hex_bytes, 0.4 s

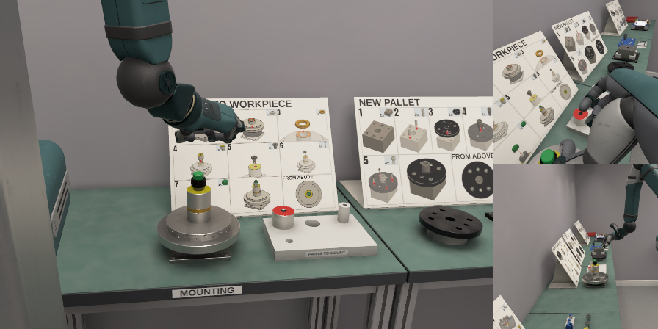R -68 230 747, -21 71 67, 96 1 29, 29, tips 16 17 107, 16 77 108, 6 44 74. Camera 483, 1 35 94, 100 -3 0

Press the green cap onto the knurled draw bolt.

done
